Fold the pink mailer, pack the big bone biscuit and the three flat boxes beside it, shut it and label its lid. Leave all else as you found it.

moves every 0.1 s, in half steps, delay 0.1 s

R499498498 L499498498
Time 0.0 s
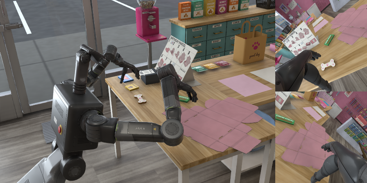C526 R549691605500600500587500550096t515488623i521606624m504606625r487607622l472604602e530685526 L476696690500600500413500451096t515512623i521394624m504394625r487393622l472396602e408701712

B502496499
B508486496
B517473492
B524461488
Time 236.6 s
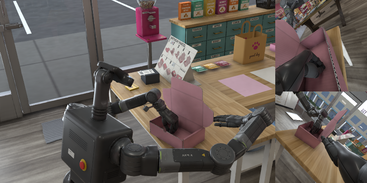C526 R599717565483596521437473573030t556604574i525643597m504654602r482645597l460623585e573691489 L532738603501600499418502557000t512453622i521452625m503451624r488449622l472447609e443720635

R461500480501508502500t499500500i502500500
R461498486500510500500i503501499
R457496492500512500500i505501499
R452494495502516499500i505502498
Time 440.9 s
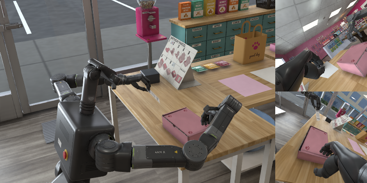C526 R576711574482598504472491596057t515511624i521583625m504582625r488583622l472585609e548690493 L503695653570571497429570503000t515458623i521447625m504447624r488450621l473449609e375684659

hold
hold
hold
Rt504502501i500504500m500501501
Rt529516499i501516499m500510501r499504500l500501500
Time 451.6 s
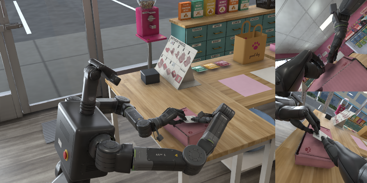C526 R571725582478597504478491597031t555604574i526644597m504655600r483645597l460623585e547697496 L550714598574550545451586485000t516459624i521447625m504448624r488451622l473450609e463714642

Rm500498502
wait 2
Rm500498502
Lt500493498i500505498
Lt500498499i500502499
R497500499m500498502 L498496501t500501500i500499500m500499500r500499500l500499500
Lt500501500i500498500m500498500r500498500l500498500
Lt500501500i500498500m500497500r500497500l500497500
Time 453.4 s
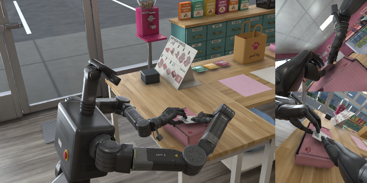C526 R571725582478597504478491597030t555604574i526644597m504654602r483645597l460623585e547698496 L549713597574550545451586485011t515466624i521440625m504440625r488440622l473440609e463714642

L479498488
L476498487e502500499
Rm500497503 L475496488
Rm500499501 L474492486
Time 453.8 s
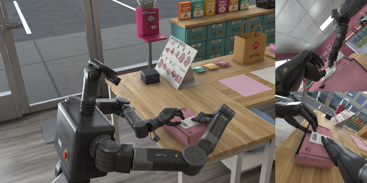C526 R571726582478597504478491597030t555604574i526644597m504652603r483645597l460623585e547698496 L545713595574550545451586485013t516467624i521440625m504440625r488439622l473437609e463715641

L474490486
Rm501500500 L475488488
Rm500501500 L480488490
L487490494
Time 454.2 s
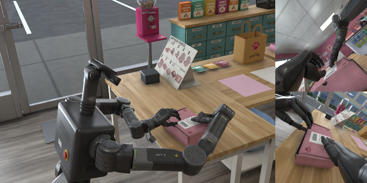C526 R571725582478597504478491597029t555604574i526644597m505652603r483645597l460623585e547698496 L540711592574550544451586485013t516467624i521440625m504440625r488439622l473437609e464715641

R498500501
Rm500500499
hold
Rm500499500
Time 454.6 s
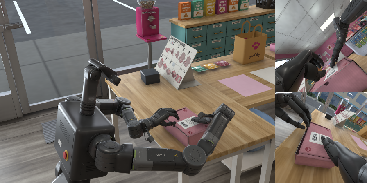C526 R571726582478597504478491597030t555604574i526644597m505653603r483645597l460623585e547698496 L539710591574550545451586485013t516467624i521440625m504440625r488439622l473437609e464715640

R496494499m499500500 L497496503499502503500t499501500i500498500m500498500r500499500l500499500
R496488501 L492490507498506507500
R498484501 L488484515496510512500t500504500i500496500m500496500r500496500l500496500e479478531
R498484501 L484484520494514515500
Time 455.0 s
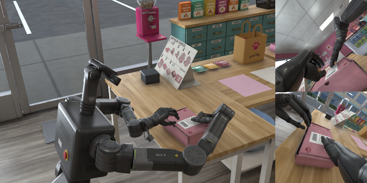C526 R571725582478597503478492597030t555604574i526644597m504653602r483645597l460623585e547697496 L538710592574552543449585485014t515468624i521438625m504438625r488438622l473436609e463715641

R497488499502498499500 L483484525493518517500t500506500i500495500m500495500r500495500l500494500
R496494499506496498500 L481488526492518520500t500505500i500495500m500495500r500495500l500495500
R496498499508496497500 L482490527492518520500t500505500i500495500m500495500r500495500l500495500
R495500498511494496500 L483492529492516520500t500506500i500494500m500494500r500494500l500494500e446466546
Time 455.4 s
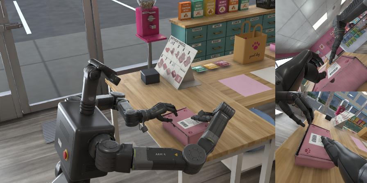C526 R571723582478598505476490597030t555604574i526644597m504653602r483645597l460623585e547697496 L535708596571563532437577488025t515473624i521433625m504433625r488433622l473430609e455709650

R493504498513494494500 L481496536490514520500l500496500
R490506497513494494500 L482500544488510521500t500508500i500492500m500492500r500492500l500492500
R490508497513492495500 L482506551489508523500t500504500i500496500m500496500r500496500l500496500
R490508495513492495500 L481510555489506523500t500508500i500492500m500492500r500492500l500493500
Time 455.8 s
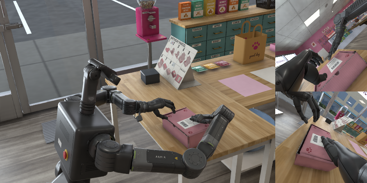C526 R570724582482598512472483594030t555604574i526644597m504653602r483645597l460623585e547700493 L531708603563575520425566490038t515480624i521427625m504427625r488426622l473424609e443703659

R488510496513492495500 L483516555489506523500t500507500i500493500m500493500r500493500l500494500
R487510494513494494500 L485522549489506523500e444476521
R487512494513494494500 L490526537488506521500l500497500
R485512493511494496500 L495528521489504518500
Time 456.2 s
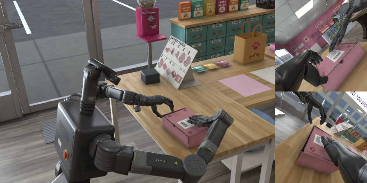C526 R568726582485597520466475591030t555604574i526644597m504653602r483645597l460623585e546704489 L528712614551586511415552489055t515488624i521418625m504418625r488417622l472416610e430698664

R483510493 L499528509494502513500t500501500
R482508491 L499532504
R485508493 L496530501
R490506495 L497520499
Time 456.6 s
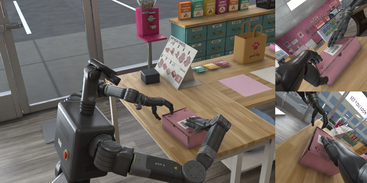C526 R565729581486596525463472588030t555604574i526644597m504653602r483645597l460623585e545708484 L527720617542590506410543488057t515489624i521417625m504417625r488417622l472415610e426699665

R497504497 L499510498
R499504498 L500506500
L498504501
hold
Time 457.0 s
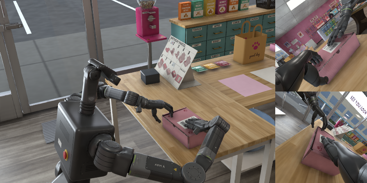C526 R564731580486596525463472589030t555604574i526644597m504653602r483645597l460623585e545709484 L527722617543590506410543488057t515489624i521417625m504417625r488417622l472415610e426700665

hold
L499498498
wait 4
L499498496
hold
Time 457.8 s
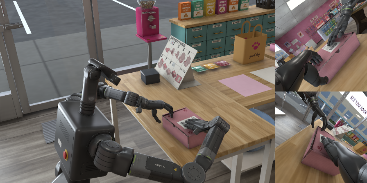C526 R564731580485596525463472588030t555604574i526644597m504653602r483645597l460623585e545709484 L527723617543590506411543488057t515489624i521417625m504417625r488417622l472415610e426701665

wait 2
R497500499
R497504499
R499506498
R499506498
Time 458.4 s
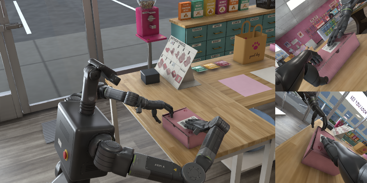C526 R564731580485596525463472588030t555604574i526644597m504653602r483645597l460623585e544709484 L527723617543590506411543488057t515489624i521417625m504417625r488417622l472415610e426701665

R498506501
R498506501m501500501
R497508499
hold
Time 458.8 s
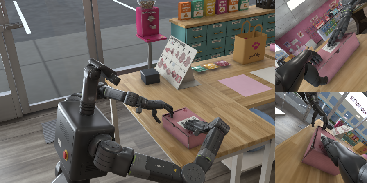C526 R564733580485596525463471588031t555604574i526644597m504655600r483646596l460623585e544710484 L527723617543590506411543488057t515489624i521417625m504417625r488417622l472415610e426701665

R497504499m500499501r499498502
Ri500497503m500498502
R497506499m500497503r499498503
Ri500498502r500498503
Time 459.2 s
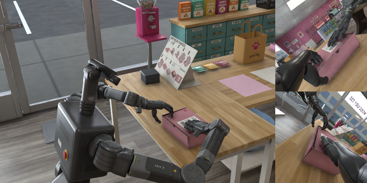C526 R564733580485595526463470588031t555604574i526644597m504655600r482646596l460623585e544711484 L527723617543590506411543488057t515489624i521417625m504417625r488417622l472415610e426701665

Ri501501498m500498501
R499508498m501497503r500498502
Rm501498501
Rm500497502
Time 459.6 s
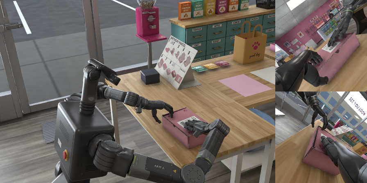C526 R564733580485595527463469588030t555604574i527643597m504654601r482646597l460623585e544711483 L527723617543590506411543488057t515489624i521417625m504417625r488417622l472415610e426701665

Ri500500501m500498501r499497503
Rm500497502
Rm500499499r499497504
Rr500497504
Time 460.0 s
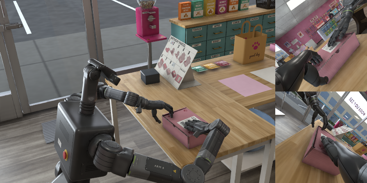C526 R564733580485595527463469588031t555604574i527644597m504654601r482645596l460623585e544711483 L527723617543590506411543488057t515489624i521417625m504417625r488417622l472415610e426701665

Ri500500499m500500497
Ri499498502r500497504 L499502498
Ri499499501m500499501 L499504498
Rr499497504 L497506499
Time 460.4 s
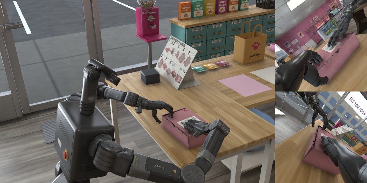C526 R564733580485595527463470588031t555604574i527644596m504655597r482647595l460623585e544711483 L527723617543590506411543488057t515489624i521417625m504417625r488417622l472415610e426701664

Rm500500501r500495505
Rm500499502r500495506 L500506500m501501501
Rm500498503r500495505
Rm500498503
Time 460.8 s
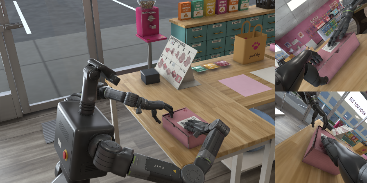C526 R564733580485595527463470588031t555604574i527644596m504655598r482647596l460623585e544711483 L527723617543590506411544488057t515489624i521417625m504417625r488417622l472415610e426701664

Rm500498503r500496504
Ri500499501m500498504r500494506
Lm500501501
Ri500498501m500497504r500493507
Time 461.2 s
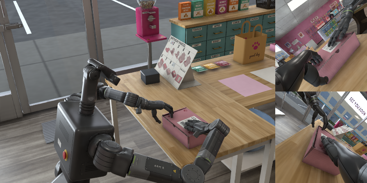C526 R564733580485595527463470588031t555604574i527644596m504655599r482646596l460623585e544711484 L527723617544590506411544488057t515489624i521417625m504417625r488417622l472415610e426701664

Rm500496505
R503506501497498497500m500495505 Lm500501501
R510508505499496492500i500498502m500496505r501493507
R513508508499496490500r500494506
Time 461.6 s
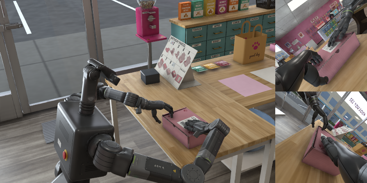C526 R565733581486595528462469587030t555604574i527642597m505654601r482644597l460623585e544711484 L527723617544590506411544488057t515489624i521417625m504417625r488417622l472415610e426701664

R516506509m499496505 Lm500501501
R517506511
R516506516r498496505 Lm501503501
R510506518
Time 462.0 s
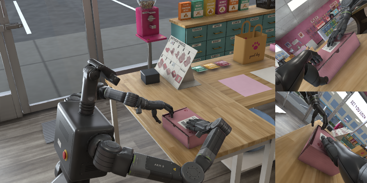C526 R568733583489595529459469586029t555604574i527642597m506654602r484643599l460623585e544711487 L527723617544590506411544488058t515489624i521417625m503415626r488417622l472415610e426701664

R507508519m498496504 Lm501504500
R500508519i499499502r498496504
R496508518 Lm501505499
R491508516i499499502m498497503r498497503
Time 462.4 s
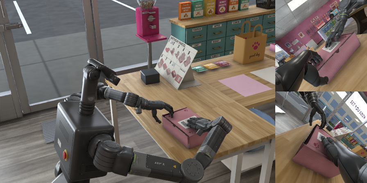C526 R569733587489595530459468586029t555604574i527642598m505653602r483643599l460623585e544710491 L527723617544590506411544488058t515489624i521417625m504415626r488417622l472415610e426701664

R490508514i499501500m498497503
R489508512i500501499 Lm501506499
Ri500501499r499498502
Rr500498502 L497506497499502503500
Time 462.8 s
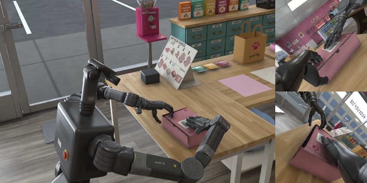C526 R567733590489595530460468586029t555604574i526643598m503653602r481643599l460623585e544710493 L527723617544590506411544488058t515489624i521417625m504415625r488417622l472415610e426701664

Lm501506500
Ri501501498r501499502 Lm501507500
R497506499m501497503
R502506495i501501498r501499502
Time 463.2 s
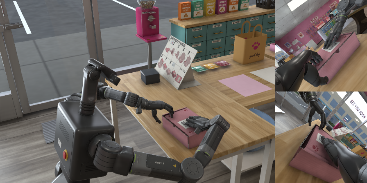C526 R567733590489595530460469586029t555604574i526643598m503653602r481644599l460623585e544710493 L527723617544590506411544488058t515489624i521417625m504415625r488417622l472415610e426701664

R509506489i501501497r501497503
R514506480i501501497m501497504r501496504 Lm501508499
R520506472i501501497r501496504
R522506465i500501497r501498502
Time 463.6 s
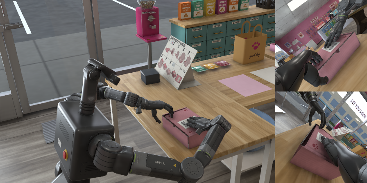C526 R569733588489595529459469586030t555604574i527643597m504654601r482645598l460623585e544710493 L527723617544590506411544488058t515489624i521417625m505415626r488417622l472415610e426701665

R521504463i500501497r500499501 Lm500509499
R517504464i500501496
R512506468i500501495m500495505
R504506473i500501496 Lm500509499
